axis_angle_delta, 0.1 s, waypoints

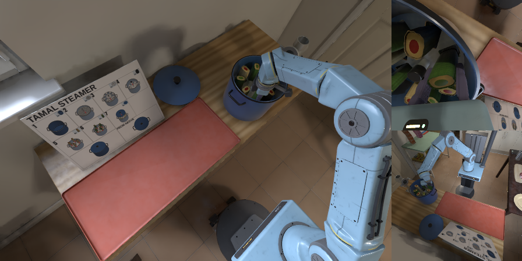R 564 -275 1003, -12 -6 -99, -60 80 3, 42. Base. Camera 457 237 1655, 23 -30 -93, -65 -76 8

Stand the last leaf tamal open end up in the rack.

position: 0.0 0.0 -0.7; rotation: -0.26 -0.27 0.93 0.3; gripper: 3.3
base: -0.1 0.0 0.0
